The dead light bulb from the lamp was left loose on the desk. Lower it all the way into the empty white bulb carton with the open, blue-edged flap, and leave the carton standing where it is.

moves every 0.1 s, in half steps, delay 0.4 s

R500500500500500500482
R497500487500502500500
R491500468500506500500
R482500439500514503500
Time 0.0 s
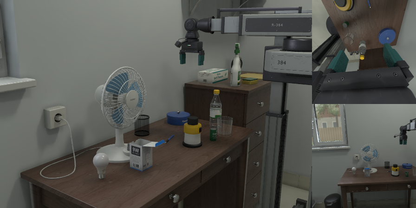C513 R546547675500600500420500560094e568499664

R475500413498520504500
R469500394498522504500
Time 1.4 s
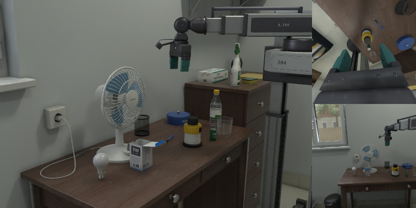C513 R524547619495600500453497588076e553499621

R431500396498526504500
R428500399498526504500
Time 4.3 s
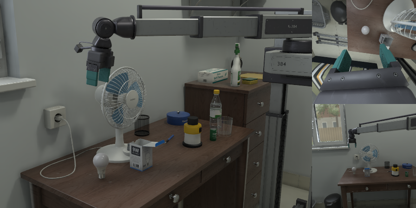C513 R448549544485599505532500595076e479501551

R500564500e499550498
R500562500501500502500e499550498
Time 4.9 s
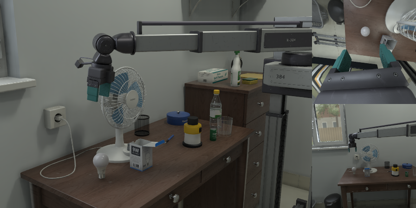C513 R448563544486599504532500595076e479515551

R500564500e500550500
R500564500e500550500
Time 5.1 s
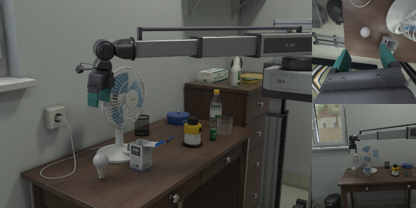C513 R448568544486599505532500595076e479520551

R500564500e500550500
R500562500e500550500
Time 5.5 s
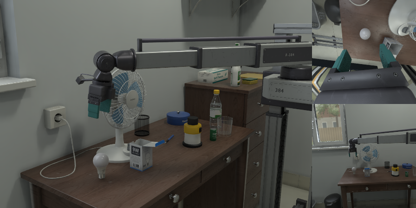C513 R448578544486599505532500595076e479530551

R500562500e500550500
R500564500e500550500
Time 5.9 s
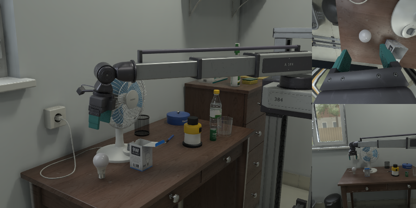C513 R448588544486599505532500595076e479540551

R500562500e500550500
R500560500e500550500
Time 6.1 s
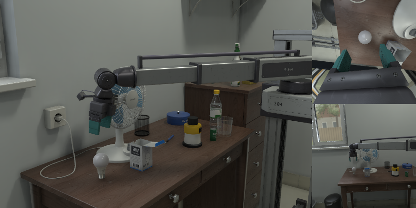C513 R448593544486599505532500595076e479545551

R500552500e502550499
R500540500e502540499
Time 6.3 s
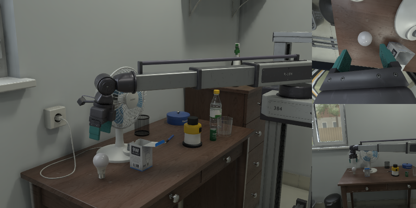C513 R448598544486599505532500595076e479550551

R500526500e502526499
hold
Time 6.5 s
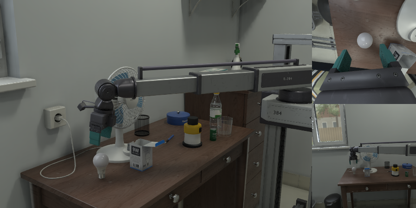C513 R448603544486599505532500595076e479555551

hold
hold
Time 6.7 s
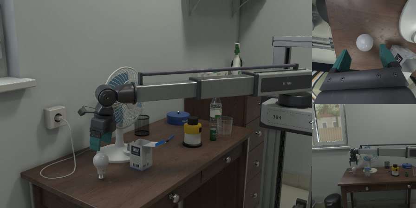C513 R448608544485599505532500595076e479560551

hold
hold
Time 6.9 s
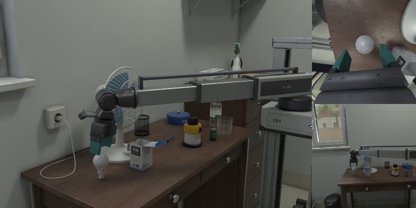C513 R448611544485599505532500595076e479563551

R500504500
R500516500e500516500
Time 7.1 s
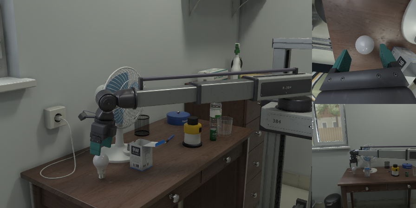C513 R448612544485599505532500595076e479563551

R500532500e500532500
R500544500e500544500
R500542500e500542500
R500528500e500528500
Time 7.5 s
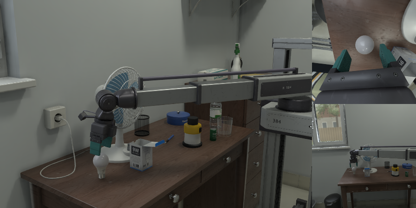C513 R448612544485599505532500595076e479564551

hold
hold
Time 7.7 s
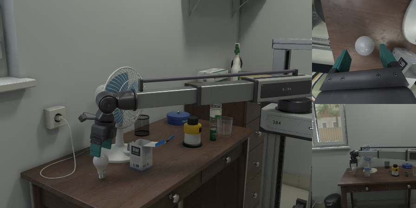C513 R448614544485599505532500595076e479566551

hold
hold
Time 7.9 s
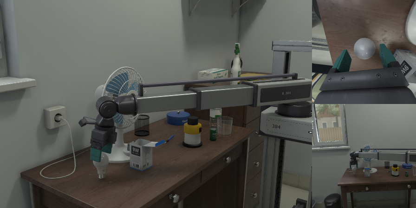C513 R448619544485599505532500595076e479570551

R500500500500500500476
hold
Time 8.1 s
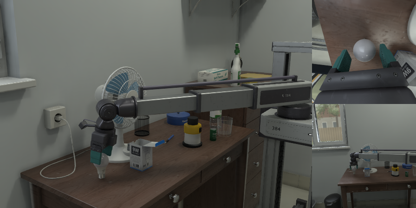C513 R448620544485599505532500595076e479572551

hold
hold
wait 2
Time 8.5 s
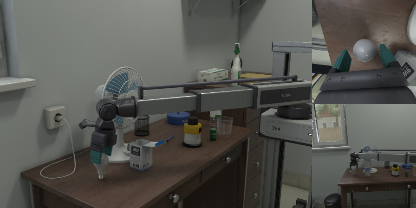C513 R448620544485599505532500595076e479572551

hold
hold
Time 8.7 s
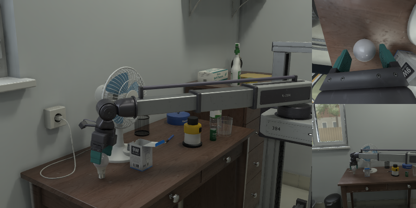C513 R448620544485599505532500595070e479572551

R500500500500500500496
R500492500e500492500
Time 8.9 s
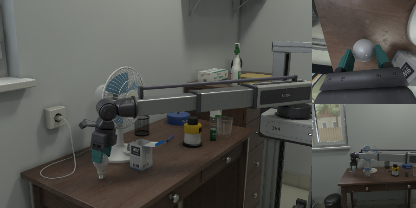C513 R448620544485599505532500595056e479572551

R500478500e500478500
R500462500e500462500
R500448500e502454499
R500438500e502450499
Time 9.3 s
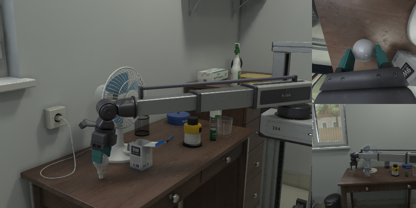C513 R448620544485599505532500595055e479572551

R500434500e504450499
R500438500e502450499
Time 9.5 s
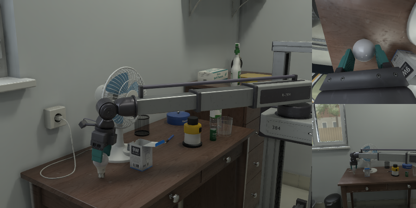C513 R448618544485599505532500595055e479570551

R500438500e500450500
R500436500e500450500
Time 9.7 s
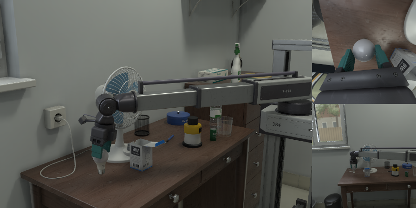C513 R448614544485599505532500595055e479566551

R500436500e500450500
R500438500e500450500
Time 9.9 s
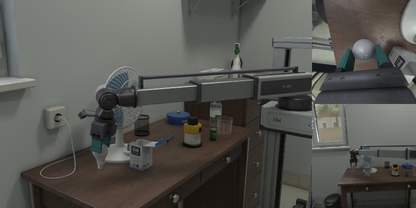C513 R448609544484599505532500595055e479561550

R500436500e500450500
R500436500e500450500
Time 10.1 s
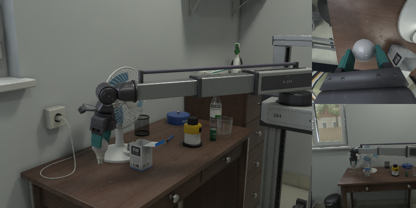C513 R448604544484599505532500595055e479556550

R500442500e500450500
R500454500e497454500
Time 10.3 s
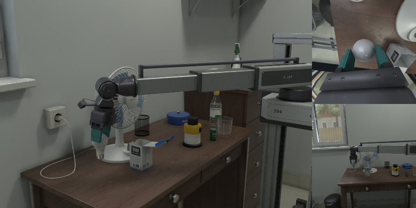C513 R448599544484599505532500595055e479551550

R500472500
hold
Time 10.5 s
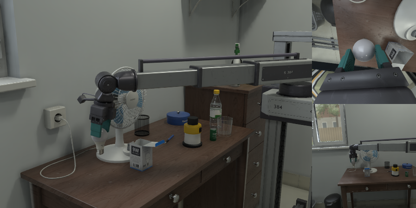C513 R448594544484599505532500595055e479546550

hold
R518502503
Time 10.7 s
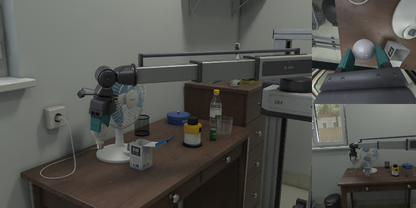C513 R448589544484599505532500595055e479541550

R539500508
R567500519
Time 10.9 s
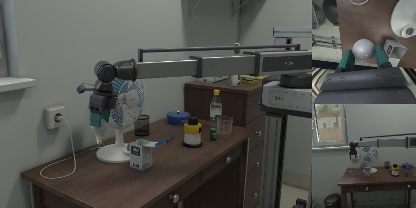C513 R448585544485599505532500595055e479537551

R583500528
R592500545
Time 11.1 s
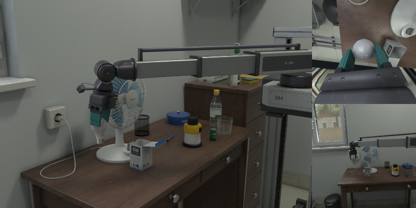C513 R448585544485599505532500595055e479537551

R594500556
R587500570
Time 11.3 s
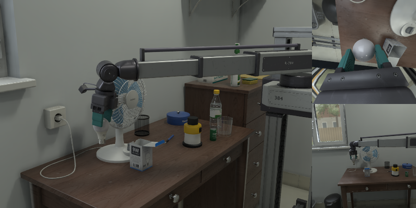C513 R451585545485599505532500595055e482537551

R578500575
R566500573
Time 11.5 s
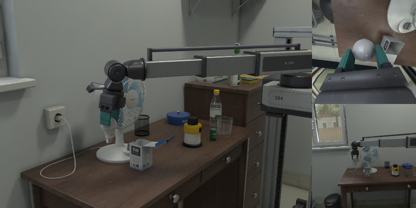C513 R459585547485599505532500595055e490537554

R552500566
R537500552
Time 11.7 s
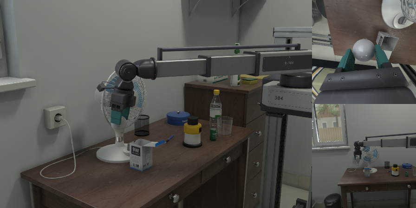C513 R468585552485599505532500595055e499537559

R527500540
R514500522
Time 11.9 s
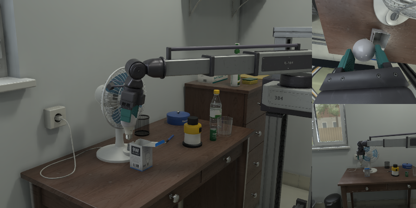C513 R476585559485599505532500595055e507537565

hold
hold
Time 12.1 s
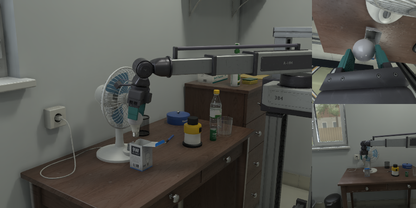C513 R481585566485599505532500595055e512537571

hold
R500504500
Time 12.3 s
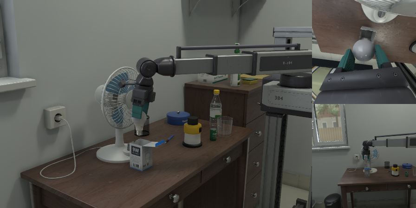C513 R484585570485599505532500595055e515537575

R500514500e502516499
R500532500e502532499
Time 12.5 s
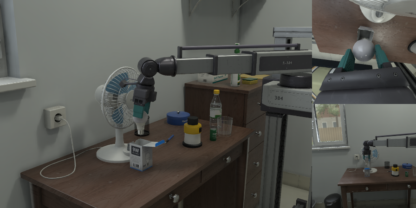C513 R485585571485599505532500595055e516537576

R500548500e500544500
R500560500e500552500
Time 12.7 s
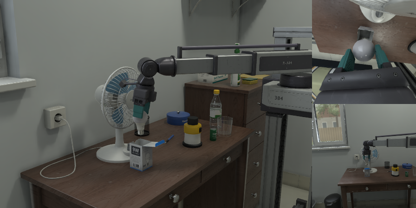C513 R485585571485599505532500595055e516537576

R500562500e498550501
R500562500e500550500
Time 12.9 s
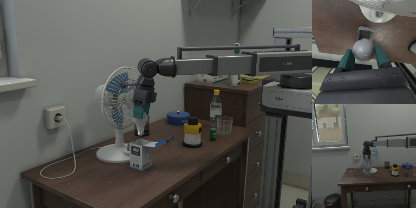C513 R485587571485599505532500595055e516538576

R500564500e500550500
R500562500e500550500
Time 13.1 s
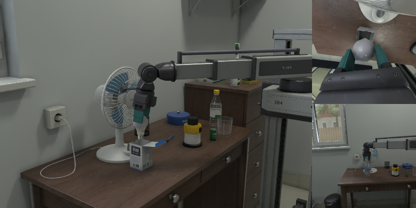C513 R485592571485599505532500595055e516542576

R500562500e502550499
R500560500e502550499
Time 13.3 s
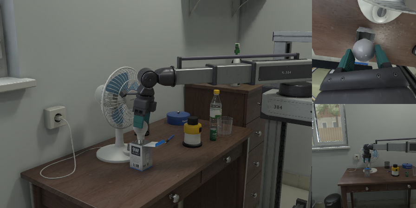C513 R485597571485599505532500595055e516547576

R500552500e504550499
R500536500e504538499
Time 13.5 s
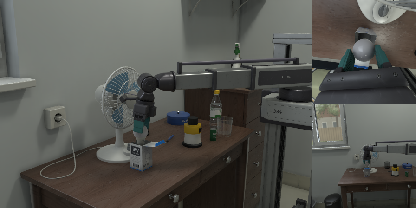C513 R485602571486599505532500595055e516552576

hold
hold
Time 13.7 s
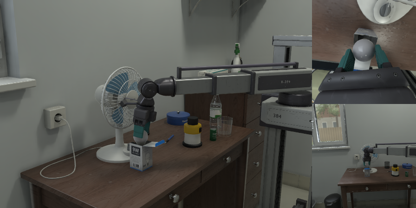C513 R485607571486599505532500595055e516557576

hold
hold
